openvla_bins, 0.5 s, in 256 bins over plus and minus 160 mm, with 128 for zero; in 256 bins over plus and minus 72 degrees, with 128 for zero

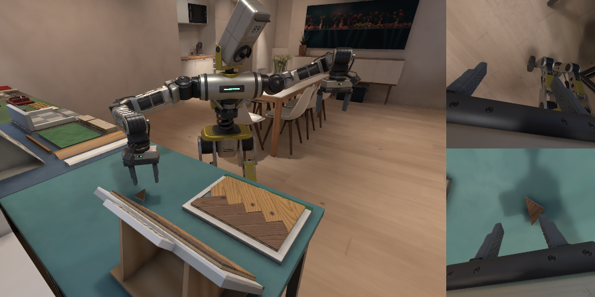R -273 111 814, 2 90 44, -98 10 -15, 62. L 460 -169 977, 1 90 44, -99 7 -12, 110. Base. Camera 531, -1 -90 -44

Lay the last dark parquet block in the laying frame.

106 128 129 128 127 128 143 128 128 128 128 128 128 255 128 128 128
